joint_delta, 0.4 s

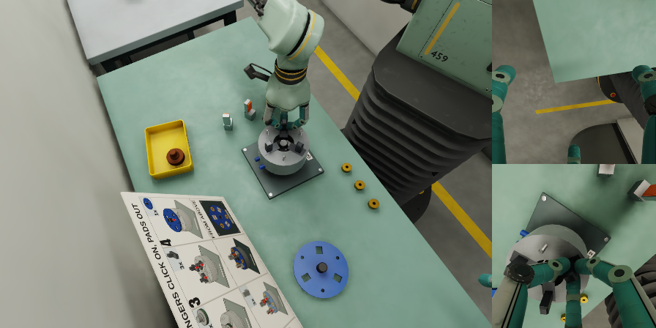R joints 108 51 -99 124 -112 103 58, 416 -218 119, 6 3 -100, -95 30 -4, 8, tips 0 -14 146, 8 5 145, -11 6 145. L joints 121 50 -105 95 -111 120 -86, 487 304 217, 0 0 -100, 0 -100 0, 142, tips 0 82 147, 71 -41 147, -71 -41 147. Torso joints 279. Base. Camera 731 3 689, -28 -34 -90, -68 73 -6

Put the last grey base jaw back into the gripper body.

R505500501499504505496508t500495500i504502500m496502500 B500500500
